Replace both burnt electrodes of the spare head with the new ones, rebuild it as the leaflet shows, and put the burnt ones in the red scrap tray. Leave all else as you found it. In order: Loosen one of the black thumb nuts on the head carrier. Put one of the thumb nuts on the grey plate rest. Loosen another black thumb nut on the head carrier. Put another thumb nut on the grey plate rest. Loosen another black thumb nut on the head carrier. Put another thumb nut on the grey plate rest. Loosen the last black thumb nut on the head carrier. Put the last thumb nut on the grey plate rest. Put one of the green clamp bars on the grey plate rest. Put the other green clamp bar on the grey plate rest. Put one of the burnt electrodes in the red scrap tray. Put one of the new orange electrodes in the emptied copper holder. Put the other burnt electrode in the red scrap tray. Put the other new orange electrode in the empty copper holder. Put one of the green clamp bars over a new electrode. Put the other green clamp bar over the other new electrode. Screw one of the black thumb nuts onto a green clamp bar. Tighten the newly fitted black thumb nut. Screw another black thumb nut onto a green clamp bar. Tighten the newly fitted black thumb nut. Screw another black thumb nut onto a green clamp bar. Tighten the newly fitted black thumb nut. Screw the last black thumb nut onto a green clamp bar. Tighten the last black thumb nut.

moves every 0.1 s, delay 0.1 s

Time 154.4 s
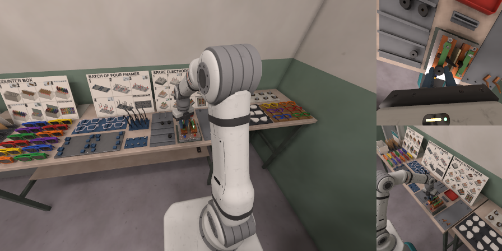C545 R496635383500600499584500554024e520526309

hold
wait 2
R499499500500477500500
R500499500500454500500
R499499500500444500500
R499499500500444500500
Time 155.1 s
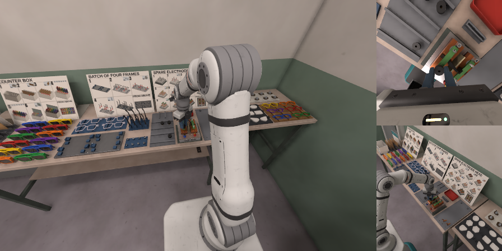C545 R496635383501600499554500584023e520526309

R499499499500444501500
R499499499500444501500
R499499499500445501500
R499499499500445500500
R499499499500444500500
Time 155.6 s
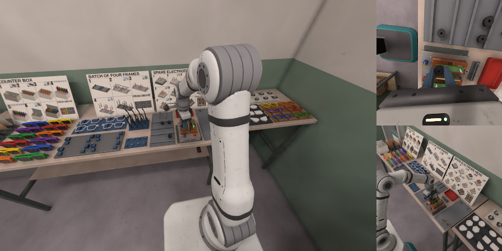C545 R496635383501600500456500590023e520526309

R500499499500444501500
R500499499500444501500
R500499499500445500500
R500499499500445500500
R500499498499444500500
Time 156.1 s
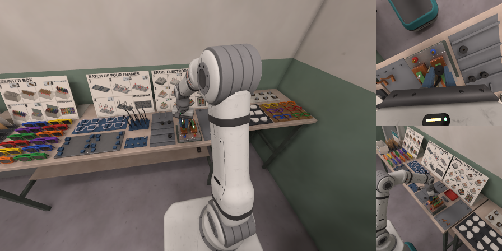C545 R496635384500600501400500508023e520526309

R500499498499444500500
R500499499500444500500
R500499499500445500500
R500499499500445500500
R500499499500444500500
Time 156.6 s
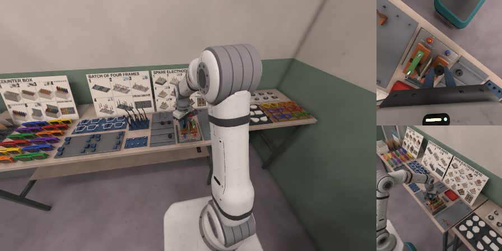C545 R496635384500600500433500425023e520526309

R500499499500444500500
R500499499500445500500
R500499499500445500500
R500499499500444500500
R500499499500444500500
